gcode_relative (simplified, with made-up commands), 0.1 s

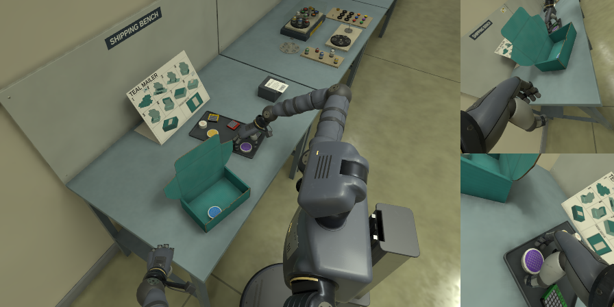R 360 -550 24, 0 1 -100, 96 28 0, 71, tips 15 4 124, 24 90 126, 6 90 126, -10 41 65, -22 39 59. L 502 111 133, 13 -14 -98, -18 97 -17, 40, tips 14 -19 124, 21 -74 126, 4 -74 125, -13 -75 121, -27 -77 109. Base. Camera 214 411 1152, 14 -62 -77, -98 -22 -1

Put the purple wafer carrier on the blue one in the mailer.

T1 G91 G1 X0.2 Y0.1 Z-0.4 A0.0 B0.0 C0.0 S71.3
T2 G91 G1 X0.0 Y0.0 Z0.0 A0.0 B0.0 C0.0 S39.7
